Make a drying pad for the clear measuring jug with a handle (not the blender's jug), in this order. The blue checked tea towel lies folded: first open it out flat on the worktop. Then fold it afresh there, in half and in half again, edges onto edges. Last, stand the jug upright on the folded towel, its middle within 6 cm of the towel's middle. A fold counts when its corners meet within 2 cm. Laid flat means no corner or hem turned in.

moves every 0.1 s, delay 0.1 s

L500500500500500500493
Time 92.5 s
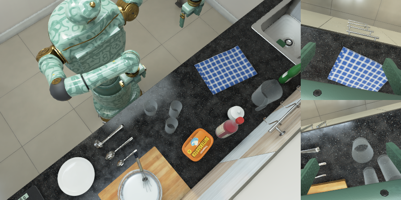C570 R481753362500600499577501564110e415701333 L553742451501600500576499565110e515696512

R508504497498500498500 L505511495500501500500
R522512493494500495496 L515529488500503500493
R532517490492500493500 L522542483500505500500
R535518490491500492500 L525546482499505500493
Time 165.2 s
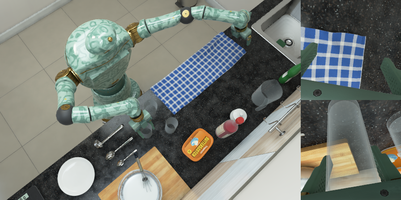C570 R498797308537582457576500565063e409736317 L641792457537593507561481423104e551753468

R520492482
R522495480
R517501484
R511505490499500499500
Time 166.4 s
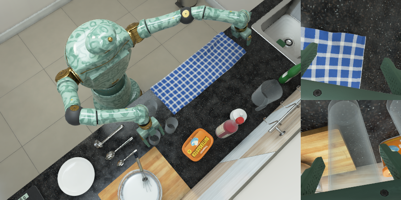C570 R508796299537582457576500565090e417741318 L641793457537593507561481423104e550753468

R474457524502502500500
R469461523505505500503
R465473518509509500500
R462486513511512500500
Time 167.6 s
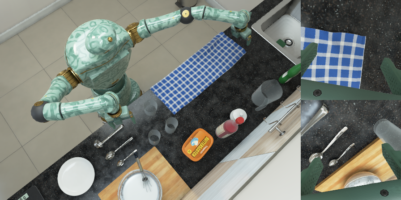C570 R466776315520595477597484518097e385729318 L641792457537593507561481423104e551753468

R461497507510517504500e478516490
R464497507509516504500e480512494
R477499505506510503500e487507497
hold
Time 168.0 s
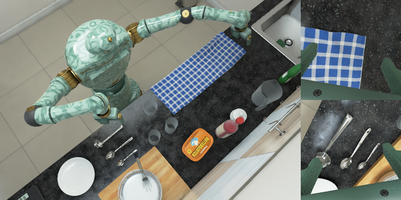C570 R451775317512598486599487494100e375734315 L641792457537593507561481423104e551753467

hold
hold
L488499497496504499500
R499499501 L477498493492507497500
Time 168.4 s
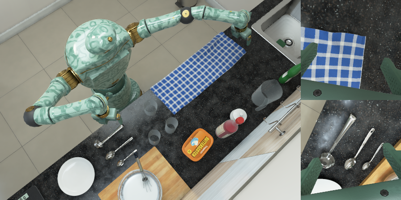C570 R451776317511599487599488493100e374735314 L641793457537593506561481423104e550753468

L470498491489509495500
L465499489488511495500
L462500487486513494500
L461500485486513493500
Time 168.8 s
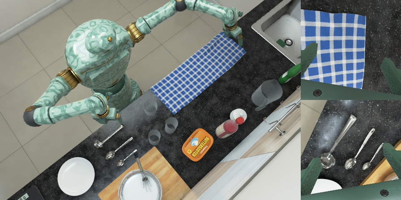C570 R451775318511599487599488493100e374735315 L628792453543589487548465419104e543756492

L461499483486513492500
L461498483486513491500
L461499485487512491500
L461499487488511490500
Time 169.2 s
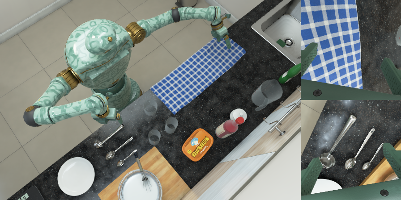C570 R451775318511599487599488493100e374735315 L612792446549578461527444422104e541791501

L461499485490512490500
L461500478493513489500
L462500471498514488500
L467499465503514489500e498513492
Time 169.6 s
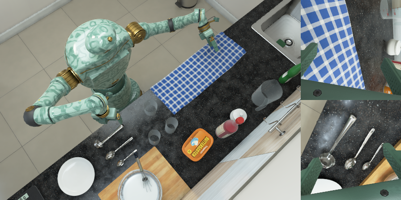C570 R451775318511599487599488493100e374735315 L596792437552564443503432427104e535813498

L472498462508514490500e506497494
L477498460511514491500e512483497
L480498461512513492500e516473499
L481498461513513492500e518466500
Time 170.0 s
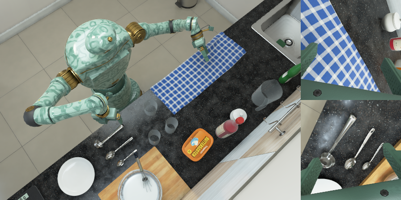C570 R451775318511599487599488493100e374735315 L586791421550564442479443420104e536813495

L481498462513513493500e518459499
L482498465511513494500e515456499
L483498470509512494500e513465492
L480499469510512495500e517489472
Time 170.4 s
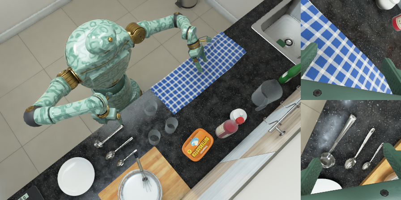C570 R450775318511598487599488493100e374735315 L579791406547569445460461417104e543796495

L475499464511513495500e520501454
L469498460512514495500
L463498461512514495500
L457498463511514496500
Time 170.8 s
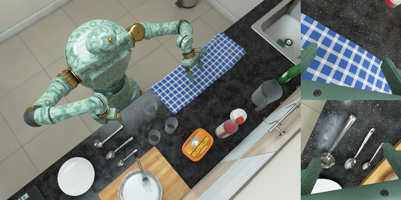C570 R451775318511599487599488493100e374735315 L568790391542575449443478421104e551793479

L454499466510513498500
L451500470510512499500
L449501473509510500503
L448501475508510502500
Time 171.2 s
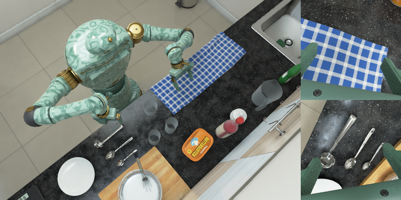C570 R451775318511599487599488493100e374735315 L549790376536581454429492430104e555787458

L448501475507510502500e494480454
L448501475507510502500e491482453
L447501475507510502500e487483452
L447501475507510503500
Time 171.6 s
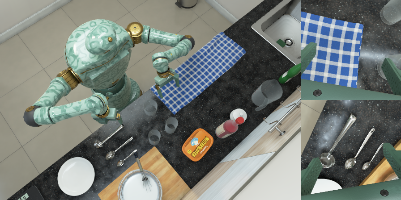C570 R451775318511599487599488493100e374735315 L527791365528587459420498440107e554778439

L448500475507511503500
L448500475506511503500
L447500475506511503500e473493455
L460501481504508503500
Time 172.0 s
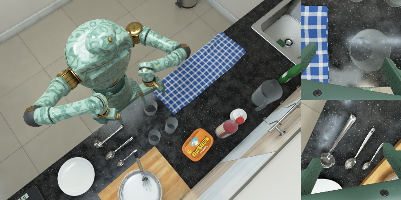C570 R451775318511599487599488493100e374735315 L505792354520591465412500452107e546771419

L481500491
hold
hold
L500503499500500500500
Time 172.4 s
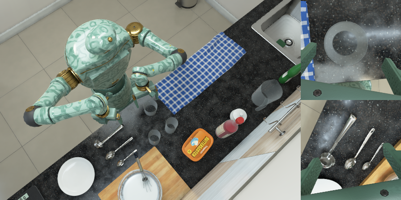C570 R451775318511599487599488493100e374735315 L498792350516593466410500457107e540770410

L504517494
L509532490
L512541488
L511540488
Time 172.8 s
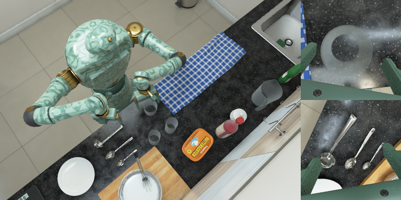C570 R450775318511599487599488493100e374735315 L500801347516593467410500457107e540777410

L506525493499500500500
L502508498e498515501
hold
L500500501500500500465
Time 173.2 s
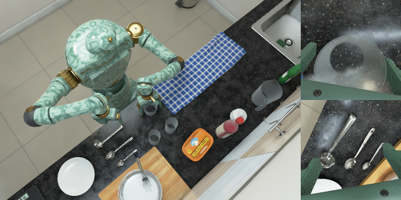C570 R451775318511598487599488493100e374735315 L503810345516593466410500457107e539789410

L500500500
hold
hold
L500499501500500500490
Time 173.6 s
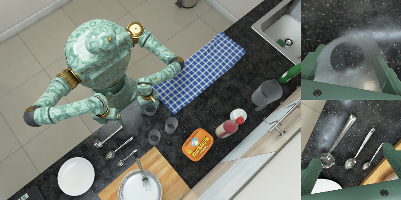C570 R451775318511599487599488493100e374735315 L503810345516593466410500457078e539790410

L500499501500500500490
L500499501500500500490
hold
L500498500
L505491500
L513485501
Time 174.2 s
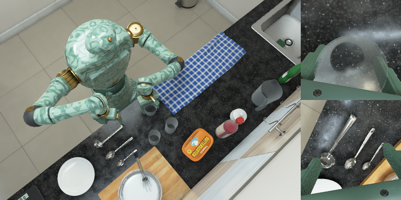C570 R451775318511599487599488493100e374735315 L503810345516593466410500457078e539790410

L527487503
L538493504
L545498503
L545498503499500499500e508515517
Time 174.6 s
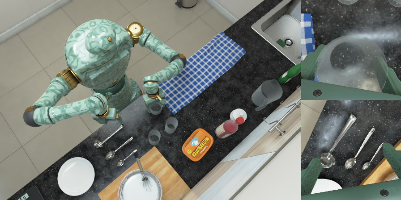C570 R451775318511598487599488493100e374735315 L513806346515593467410499457078e543789415

L544499501e507511515
L544499497e506505512
L544498492e502504506
L543498489
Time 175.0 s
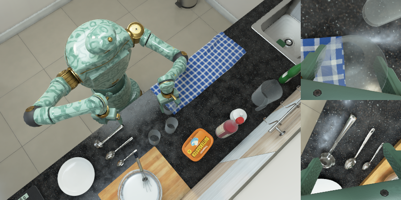C570 R451775318511599487599488493100e374735315 L532806346516593466410500457078e546793421

L542499486
L542499485
L542499485
L542498485
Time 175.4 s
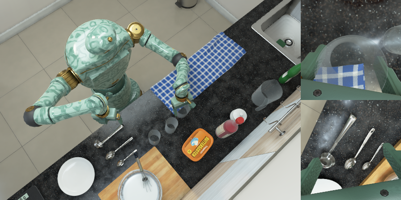C570 R451775318511599487599488493100e374735315 L551806341515593467409500458078e544795419

L539499486
L534502488
L522505492
L510507495
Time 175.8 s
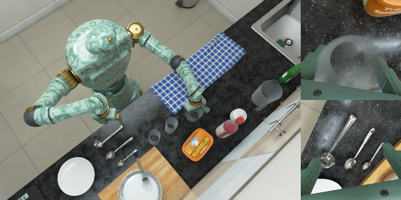C570 R451775318511599487599488493100e374735315 L567807336515593467409499458078e541793413

L502504498
L499501500499500499500
hold
hold
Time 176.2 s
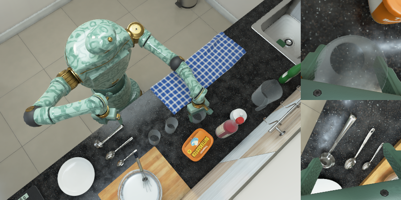C570 R451775317511599487599488493100e374735315 L570810334516593466409500458078e541793413

L499498500
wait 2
L499500500
hold
L500500501
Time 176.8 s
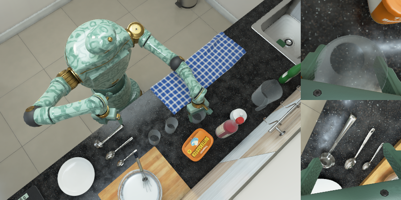C570 R451775318511599487599488493100e374735315 L570810334516593466409500458078e540794413

L500499501500499500527
hold
L499499501500500500500
hold
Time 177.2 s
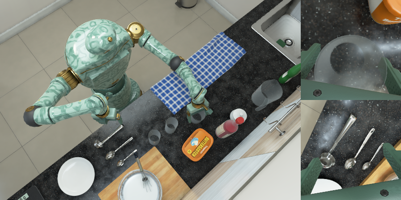C570 R451775318511599487599488493100e374735315 L570810334516593466410500457105e540794413

R505504505501504499500 L498490504
R514511513502511498500 L495472511
R522516519502517498500 L495459518
R527518522503519498500 L498458525500499500497
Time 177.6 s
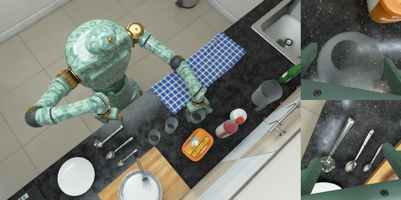C570 R453778320512599488598487485100e377735314 L569806336516593466410500457105e541792414

R531518523504518499503 L505468532499497501489
R536519524505517500500 L514481540499495502500
R539518525505516501505 L522491546498494503490
R539517525505515501500 L526496549498494503500
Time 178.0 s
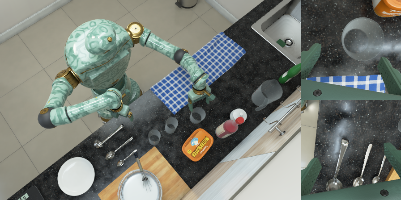C570 R466785329509599490591487460103e392736313 L571792349517592465411499454094e547786423

R539516524505514501500 L526497549498493503491
R539517524505515502500 L526497549498493502500e511504540
R539517524505515502504 L526498549498493502491e508504539
R539517524504514502500 L527498550498493503500e506503539
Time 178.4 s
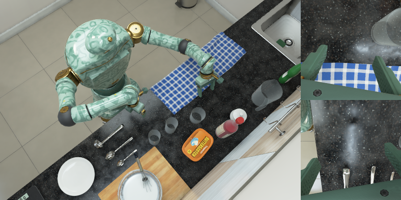C570 R482793339504600495580493440105e412739317 L582790369518591463416494445075e553788440

R539517524503513502500 L524497545498494503494
R540519525503511501500 L519498536499495502500
R541521525502507501500 L512499523499497501500
R541523526501503500500 L506499511
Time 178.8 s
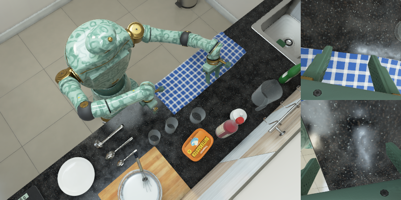C570 R499800349500600500567500426109e431745325 L591790387518591462422489439060e555788455

R541524527
R541524527 L500499501
R535523523500500499500
R522522515
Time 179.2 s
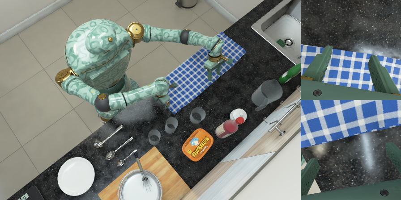C570 R516810360499600501565501424109e448753339 L593790390518591461422489438060e555788457

R510520506
R504518501
R501513500
R500506500
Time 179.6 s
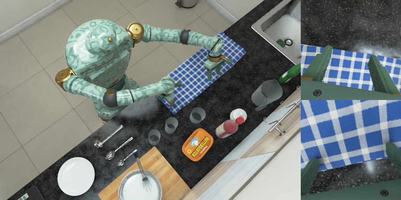C570 R522819365500600501565501424109e453759345 L593790390518591462422489438060e555788457

hold
L500500500
hold
R495504498
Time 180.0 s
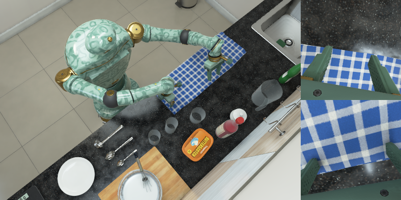C570 R522820365501600500565499424109e453760344 L593790390518591461422489438060e555789457

R488504493
R480505486
R474505480
R470505476
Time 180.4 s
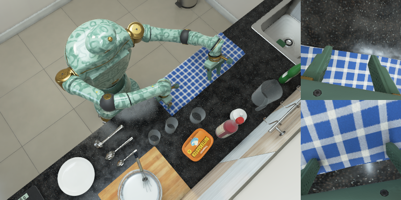C570 R517820361501600500565499424109e450759339 L593790390518591461422489438060e555789457

R468505474
R467505474
R467505473
R467505473
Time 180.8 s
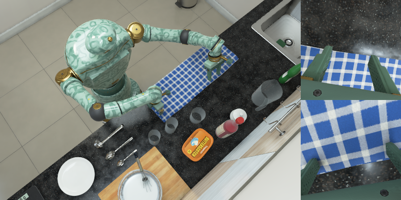C570 R505820351501600500565499424109e439756326 L593790390518591461422489438060e555789457

R467505473
R467505474
R467505474
R466505474
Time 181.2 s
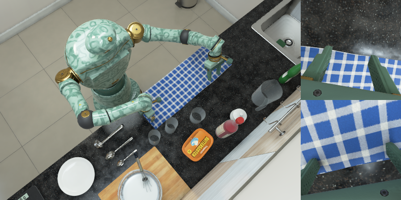C570 R492820341501600500565500424109e426755316 L593790390518591461422489438060e555789457

R466505474
R467505474
R468505474500500501500
R471506477
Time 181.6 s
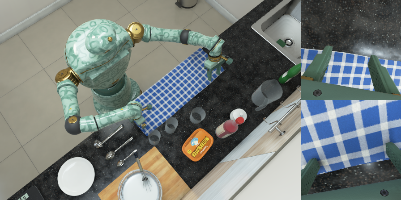C570 R480820330501600501565500424109e413754309 L593790390518591461422489438060e555789457

R477506482
R485506488
hold
hold
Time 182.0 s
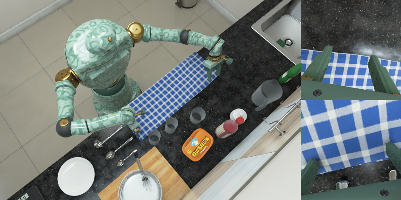C570 R472820324501600501565500424109e403754306 L593790390518591461422489438060e555788457

hold
R495506496
R493503495500500501496 L499500499501499500500
R498490501500497501500 L495501497502499501500
R506476511500492501490 L491502494504500502500
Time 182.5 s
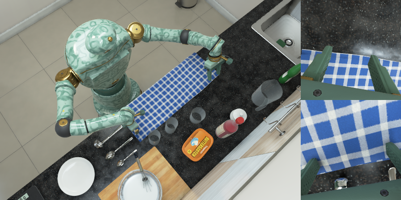C570 R471820323501600500565500424109e402754306 L593790390518591462423489437060e555788457

R514475521500487500492 L485504491507500503500
R518485528500484500489 L481505489508500504500
R519493529500482500500 L478506487509501504500e501483491
R519494529500481500492 L478506487510501504500e500480491
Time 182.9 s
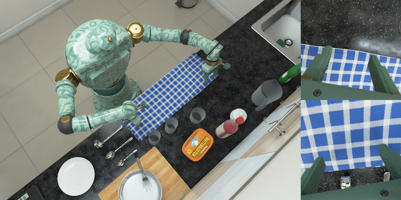C570 R476812331500600500577500436088e407749309 L587791386514594470423491436060e555785454

R519493530500481499500 L478505488510500504500e499479489
R519493530500481499491 L478505487509500505500e498481488
R519494530501481500500 L478506487509500505500e498481485
R520494529501482500493 L479507487509500504500e497482484
